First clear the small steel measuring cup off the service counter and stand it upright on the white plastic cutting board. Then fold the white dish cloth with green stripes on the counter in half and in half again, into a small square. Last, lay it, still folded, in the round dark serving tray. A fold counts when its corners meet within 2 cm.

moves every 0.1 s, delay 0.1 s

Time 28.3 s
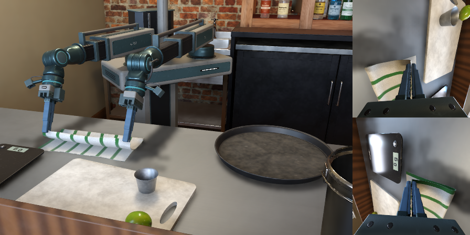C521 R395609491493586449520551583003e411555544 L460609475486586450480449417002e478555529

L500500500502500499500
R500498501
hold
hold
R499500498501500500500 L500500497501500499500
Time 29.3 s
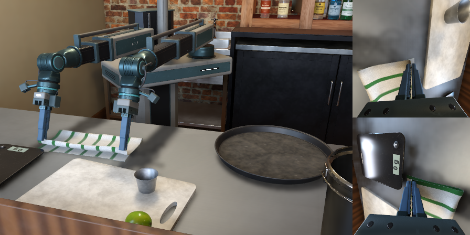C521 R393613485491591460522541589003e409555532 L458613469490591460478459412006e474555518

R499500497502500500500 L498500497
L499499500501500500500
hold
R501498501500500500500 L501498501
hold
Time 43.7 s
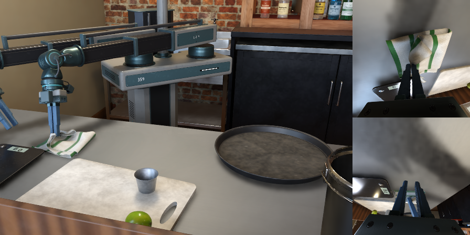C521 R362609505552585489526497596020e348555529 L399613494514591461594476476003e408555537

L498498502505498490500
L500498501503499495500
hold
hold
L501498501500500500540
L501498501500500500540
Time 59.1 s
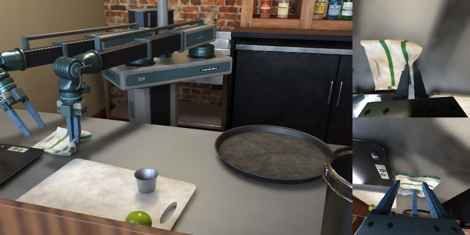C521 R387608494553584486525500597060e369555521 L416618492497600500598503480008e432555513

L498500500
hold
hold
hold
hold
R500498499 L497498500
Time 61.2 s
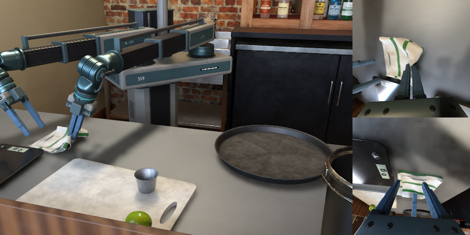C521 R386607494553584486525500597060e369554522 L413611492457590509588544482004e452554509

L498479502504500516500
L499480501503500514500
L499484502502500510500
L499490502501500506500
L500495501
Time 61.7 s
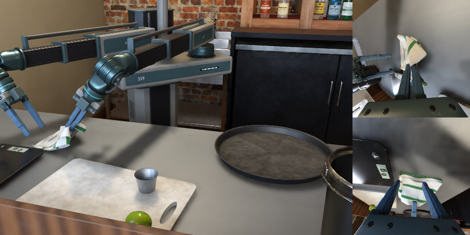C521 R386607494553584486525500597060e369554522 L412604492439578513576563484004e461554508

hold
hold
L499492502501500504500
L497486502502500508500
L496479502502499512500
L494474502503500515500
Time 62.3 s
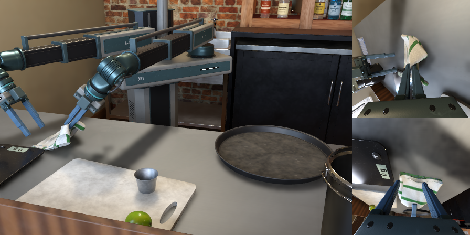C521 R386607494553584486525500597060e369554522 L411600492433573514571569486004e464554507

L494470503503500516500
L494469502503500517500
L494468503503500517500
L494468503504500516500
L495472502503500513500
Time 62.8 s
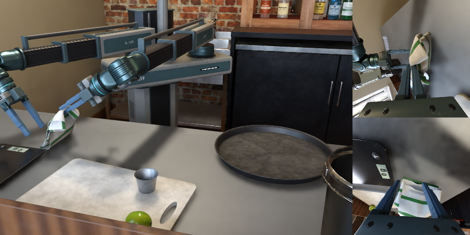C521 R386607494553584486525500597060e369554522 L408586493415550517549586490004e471554506

L496478502502500510500
L498486501
hold
L501497501500500501500
hold
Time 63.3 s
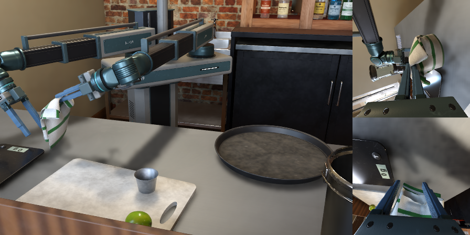C521 R386607494553584486525500597060e369554522 L407580493410539518539592492004e472554506

hold
hold
hold
L500498501500500500500
hold
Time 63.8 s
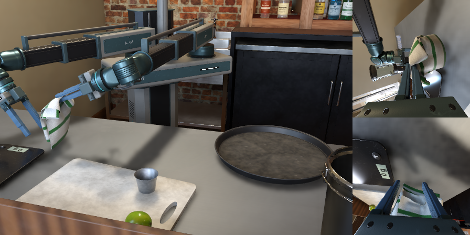C521 R386607494553584486525500597060e369554522 L407580493410539518539592492004e472554506

hold
hold
hold
hold
L513498499500498500500
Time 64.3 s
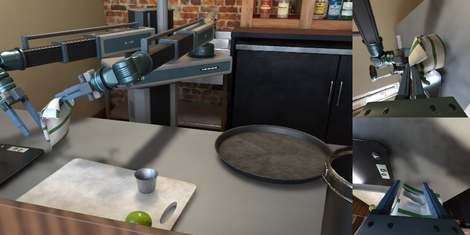C521 R386607494553584486525500597060e369554522 L406580493410539518539592492004e472554506

L526498497500496500500
L539497494500495500500
L545497492500495500500
L549498491500494500500
L550498491500494500500
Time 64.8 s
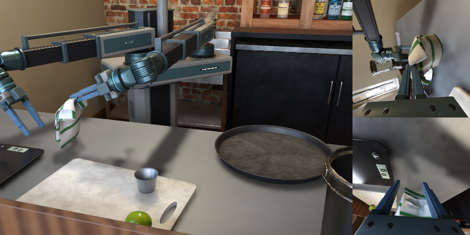C521 R386607494553584486525500597060e369554522 L424580490409539511539592495004e490554508

L550498492500494500500
L550498491500494500500
L550498491500494500500
L549498491500494500500
L549498491499494500500
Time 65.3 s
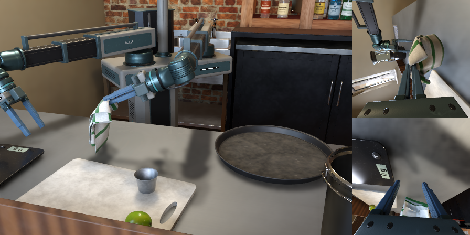C521 R386607494553584486525500597060e369554522 L450579485408539501539592500004e513554510

L549498491499494500500
L550498491500494500500
L549498492500494500500
L549498492500494500500
L550498491500493500500
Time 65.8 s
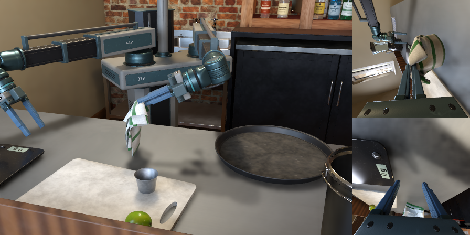C521 R386607494553584487525500597060e369554522 L476579480408539491539592504004e535554512

L551498490500493500500
L549498491500494500500
L550498491500494500500
L549499490500494500500
L550499488500493500500
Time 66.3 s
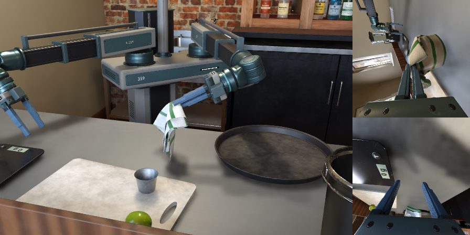C521 R386607494553584487525500597060e369554522 L502579475410539480538592508004e557554513

L550499486501493500500
L549498486501493500500
L548498486500493500500
L549498488500493500500
L550498491500493500500
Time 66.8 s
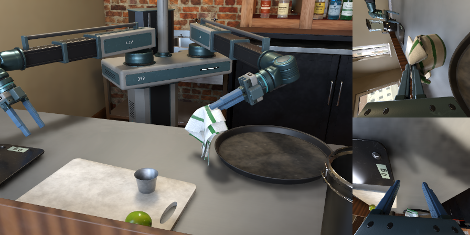C521 R386607494553584487525500597060e369554522 L528579468413539470537592514004e578554512

L550498498500495500500
L549501505499496498500
L544513511502498492500
L538526515505499487500
L535532516507500483500
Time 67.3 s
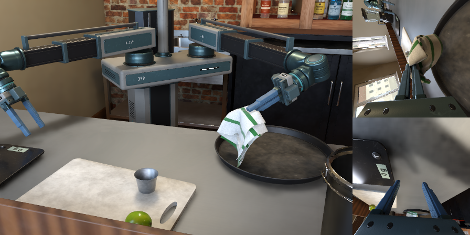C521 R386607494553584486525500597060e368554522 L553583469418546464542589518004e595554516

L534533516507500482500
L533532515508500482500
L533530515508500482500
L532528514508500482500
L531526515507500482500
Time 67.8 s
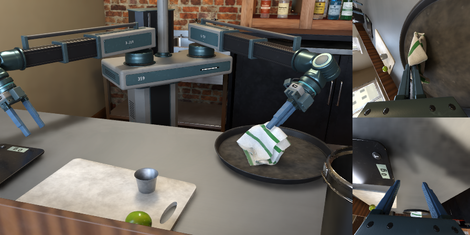C521 R386607494553584487525500597060e369554522 L570600477437572472566569529004e600554518

L527524513507500482500
L520520510507500482500
L512515506506500485500
L507509504505500489500
L503504502
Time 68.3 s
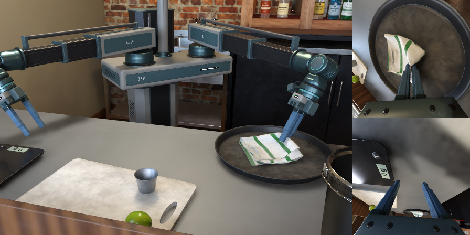C521 R386607494553584487525500597060e369554522 L581611481460590483583543536003e596554516

hold
hold
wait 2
L500498502499500500524
hold
L501497502
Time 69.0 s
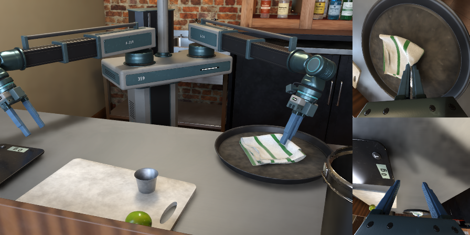C521 R386607494553584487525500597060e369554522 L581612482463591484584540536003e595554516

L501497501499500501500
L502496502499500502500
L502495502499500503500
L501491502497500507500
L501486502496500510500
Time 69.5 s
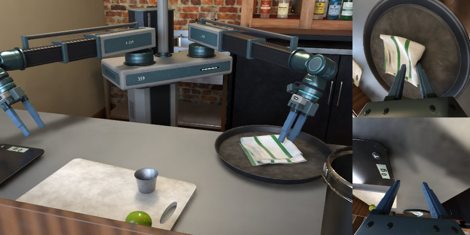C521 R386607494553584487525500597060e369554522 L581611482460590482582544536027e598554517

L501484502495500512500
L500484501495500511500
L500489501497500507500
L500494501
hold
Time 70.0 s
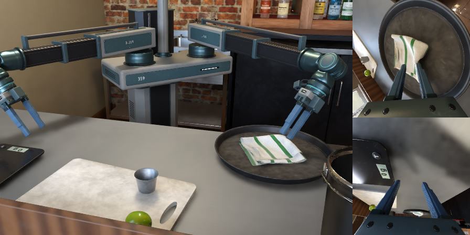C521 R386607494553584487525500597060e368554522 L582605482446580476574559532027e605554520

hold
L495499495496500498495
L489500488492501495486
L483501483490501492500
L482501480488501489481
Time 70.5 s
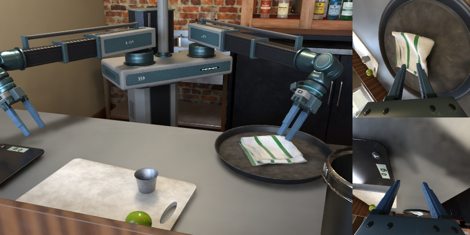C521 R386607494553584487525500597060e369554522 L577606477450581469578557526027e598554520

L481502481488500487500
L483501485489499487489
L486501488490497486500
L489501490492496485495
L490501492494496484500
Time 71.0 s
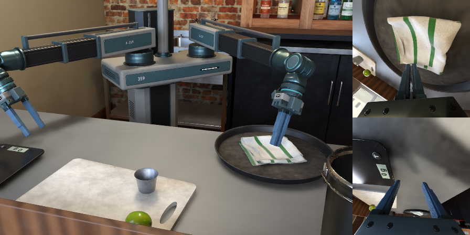C521 R386607494553584487525500597060e369554522 L569607468472584453590540519000e579554522

L491500493495497484500
L492501494498497483500
L494503495501497483500
L496506497506499485500
L498507498509500487500
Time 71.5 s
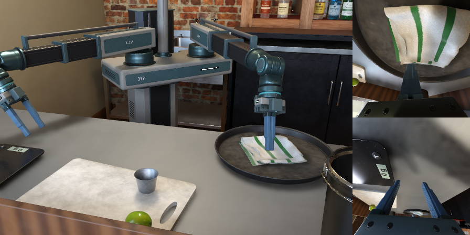C521 R386607494553584487525500597060e369554522 L565610464500588453597512523000e561554519

L500506499509500490500
L500504500508500493500
L500502501505500497500
hold
L501498502
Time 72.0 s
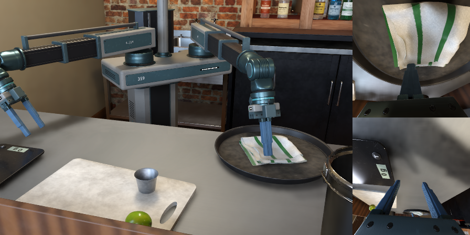C521 R386607494553584487525500597060e369554522 L565613464509592463597500523000e556554512

hold
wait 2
R500499501 L500499501
R500500501 L500500501
R500501501 L500502501
R501502501 L501502501
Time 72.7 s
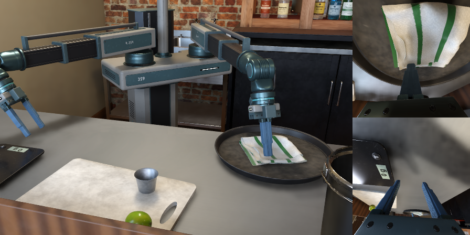C521 R386608494553584487525500597060e369555522 L565613464509592463597500523000e556555512

R501502502 L501503501
R501503502 L500503502
R500503501 L500503502
R500502501 L500503501
R500502501 L501502501
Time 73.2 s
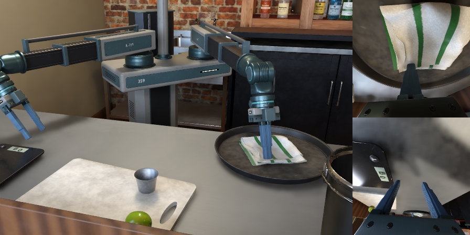C521 R386610494553584487525500597060e369558522 L565616464509592463597500523000e556558512

R500502502 L501502501
R501497501e500499500 L500498501e500499500
R501496500
hold
hold
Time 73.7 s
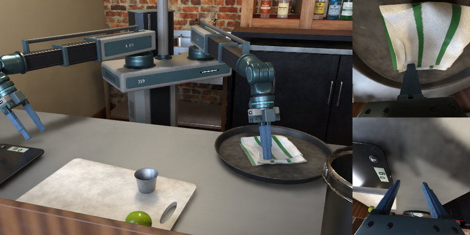C521 R386611494553584487525500597060e369558522 L565616464509592463597500523000e556558512

hold
L499498500
L498498499
L496498499
L494499499
L495498499
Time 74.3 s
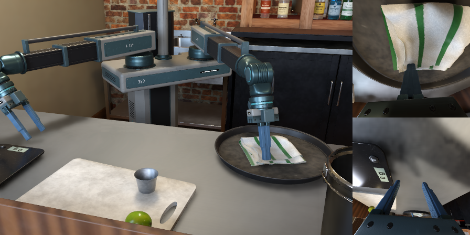C521 R386610494553584487525500597060e369558522 L563616463509592463597500523000e554558512

L496498499
hold
hold
hold
R500496501 L500496501
R500490501e500492500 L500490501e500492499
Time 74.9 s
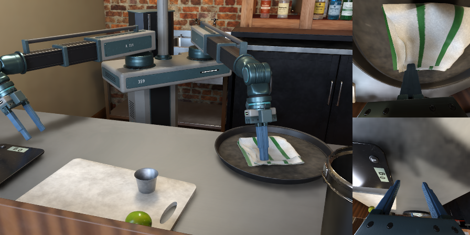C521 R386610494553584487525500597060e369557522 L562616463509592463597500523000e553557511

R501483501e500485500 L500483501e500485499
R501480502e500482500 L501480502e500482500
R501484502e500486500 L501484502e500486500
R500491501
hold
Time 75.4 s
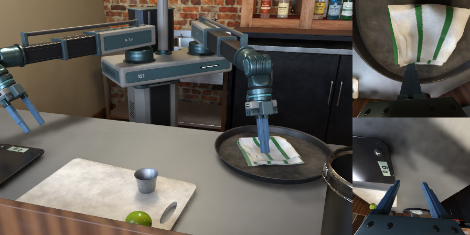C521 R386604494553584487525500597060e369551522 L562609463509592463597500523000e553551511

hold
hold
L500499502500501504510
L499499503501502508514
L498500505501504512500
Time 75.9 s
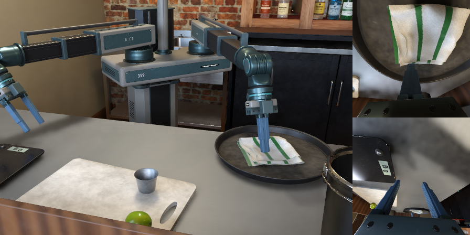C521 R386604494553584486525500597060e369551522 L562609463505593463597503523000e556551511

L497499506502506514520
L497500507505507514500
L497500507508507513500
L496501507510508510500
L496502508512509507500
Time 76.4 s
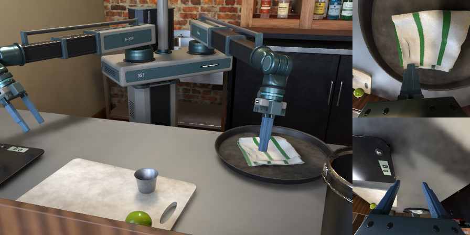C521 R386604494553584487525500597060e369551522 L560610465480594472596524513000e568551507

L496501508513509505500
L497500507513509504500
L498500506511508502500
L499499504508506501500
L499499503
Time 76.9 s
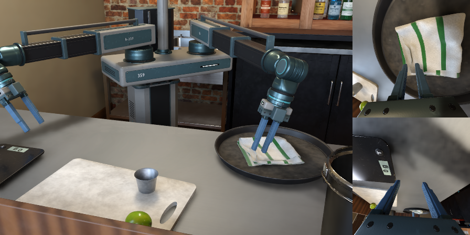C521 R386604494553584487525500597060e369551522 L558611468471596496596529504020e571551495

hold
hold
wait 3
R500500502
L500501501
R501501501 L501502501
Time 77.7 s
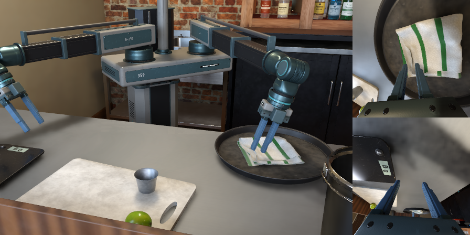C521 R386604494553584487525500597060e369551522 L558611469470596499595530503020e571551495

R501501501 L501502501
R501502501 L501502502
R500503501 L500503502
R500503501 L500503501
R500503501 L500503501
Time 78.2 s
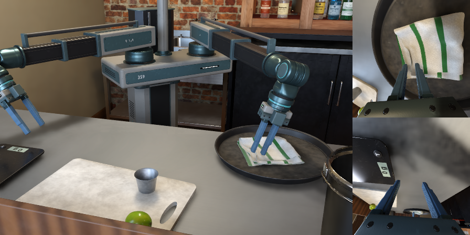C521 R386606494553584487525500597060e369554522 L558613469471596499595530503020e571554495

R500502502 L500503501
R500503502 L500503502
R501502501 L500503501
R500498501 L500498501
hold
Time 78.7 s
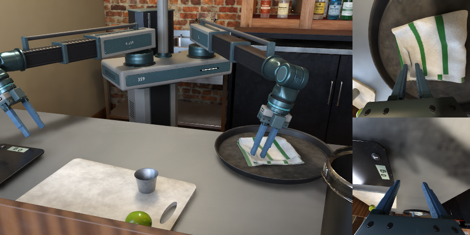C521 R386608494553584486525500597060e369555522 L558615469471596498596529503019e571555495

L500498501
hold
hold
L502499501500500500492
L503499501500500499486
L504499501
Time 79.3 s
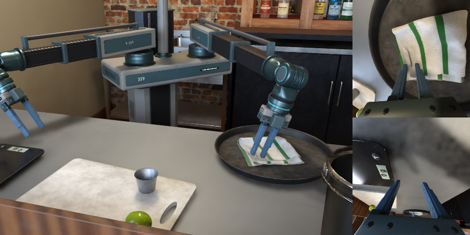C521 R386608494553584487525500597060e368555522 L558615469471596499596529503019e571555494

L504499501500500499481
R501498501 L505500501500500499500
L503499502500500499500
L502499502500500499500
hold
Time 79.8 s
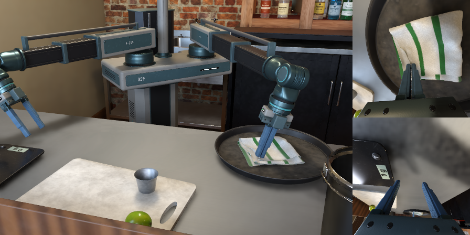C521 R386608494553584487525500597060e368555522 L560616469473596499596527503002e572555495

hold
L501497501500500501500
L501496501500500503500
L500495501500500505500
L499494501500500506500
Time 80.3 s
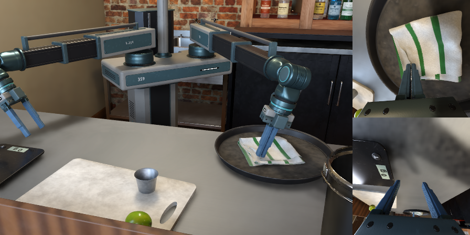C521 R386608494553584487525500597060e368555522 L560615469470595499595530504002e574555494

L497494499500500506500
L495493498500500506500
L493494498500500505500
L493495498500500504500
L495496499
